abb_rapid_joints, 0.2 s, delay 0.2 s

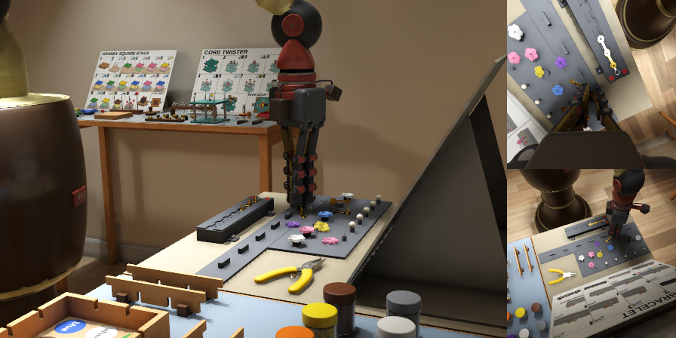R joints 7 30 33 84 0 32 130, 617 -73 35, 0 0 -100, -69 73 0, 10. Torso joints 255. Camera 636 -1063 287, -9 97 -21, 100 9 -2
MoveAbsJ [7.1,30.1,33.2,84.4,-0.2,32.2,129.6], vmax, fine, tool0;
g_MoveTo 10.0;
Set_torso [255.0];

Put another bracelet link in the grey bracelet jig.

MoveAbsJ [7.1,30.1,33.2,84.3,-0.3,32.4,129.7], vmax, fine, tool0;
g_MoveTo 0.0;
